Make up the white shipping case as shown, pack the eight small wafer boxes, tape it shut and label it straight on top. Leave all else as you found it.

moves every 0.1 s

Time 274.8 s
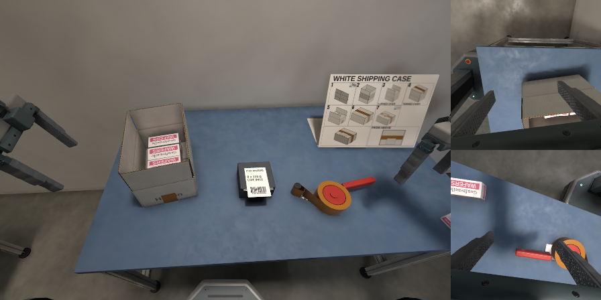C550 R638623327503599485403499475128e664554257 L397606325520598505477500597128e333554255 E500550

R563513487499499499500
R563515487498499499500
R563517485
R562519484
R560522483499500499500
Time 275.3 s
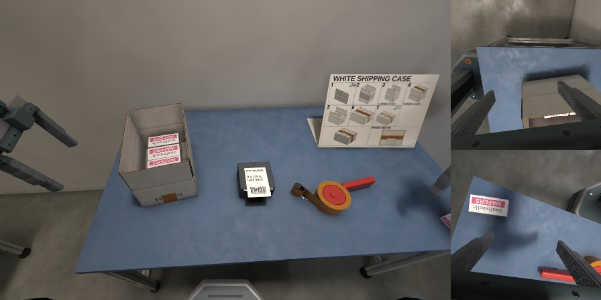C550 R662629323503598483403499474128e665554249 L397606325520598505477500597128e333554255 E500550

R559525483
R557528483499500498500
R555530483499500498500
R554531484499499498500
R551530485
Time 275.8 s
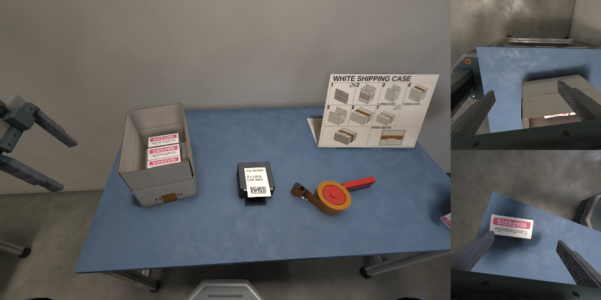C550 R686640316504598481403499474128e665556248 L397606325520598505477500597128e333554255 E500550

R536521490
R519511494500500499500
R506503498
hold
hold
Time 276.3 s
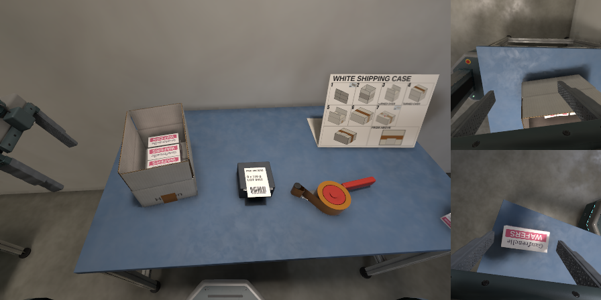C550 R698647313505598480404499474128e665557250 L397606325520598505477500597128e333554255 E500550

hold
hold
hold
R497499500
hold
hold
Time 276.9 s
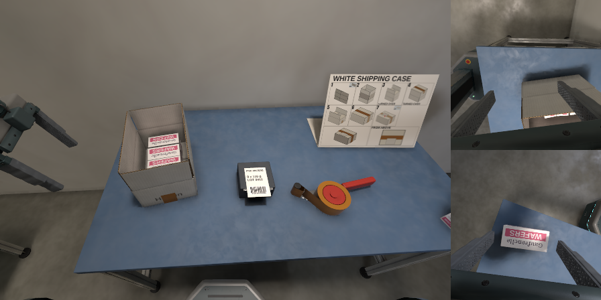C550 R697647313505598480404500474128e665557250 L397606325520598505477500597128e333554255 E500550

hold
hold
R499516498
R499534498e498506512
R499546498
R500546500
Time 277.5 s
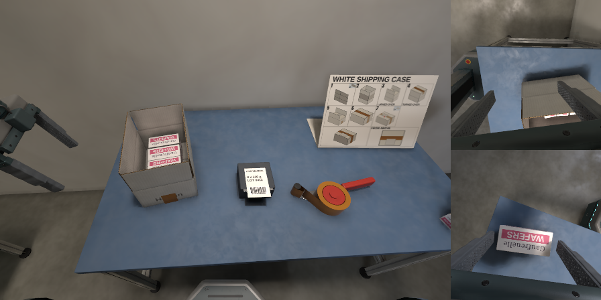C550 R697659313505598480404499474128e664560253 L397607325520598505477500597128e333554255 E500550

R499536499
R498525499
R498513498
hold
R499501499
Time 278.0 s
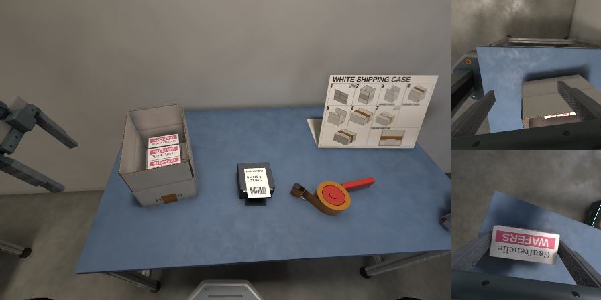C550 R697668313505598480404500474128e663563256 L397607325520598505477500597128e333554255 E500550

R500499500500500500483
R500499500
hold
hold
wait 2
R499482499
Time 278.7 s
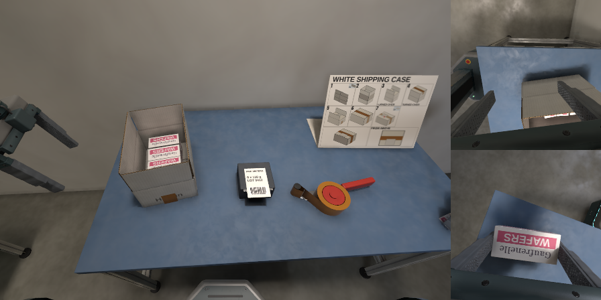C550 R697668313505598480404500474117e663563256 L397607325520598505477500597128e333554255 E500550

R498466499
R497452500
R493448500
R485450503500500500500
R477454506
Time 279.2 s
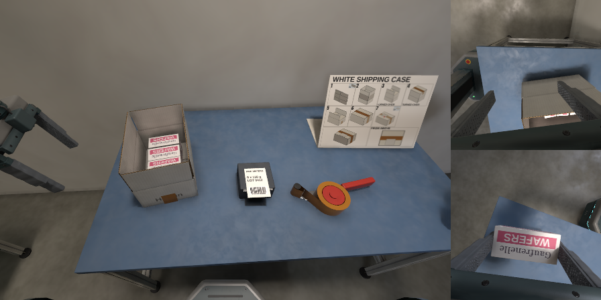C550 R694649314505598480404500474117e665558250 L397607325520598505477500597128e333554255 E500550

R470461509
R468467509
R476478506
hold
hold
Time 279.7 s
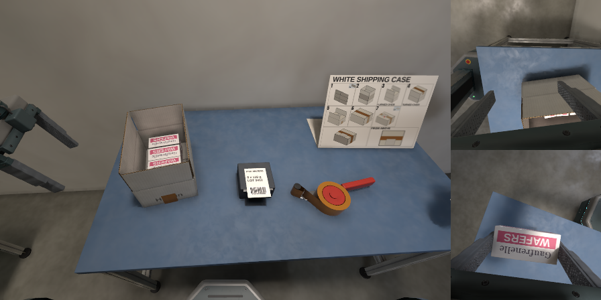C550 R685639316505598480404500473117e665556248 L397607325520598505477500597128e333554255 E500550

hold
R499499499
hold
B500504500
B500515500
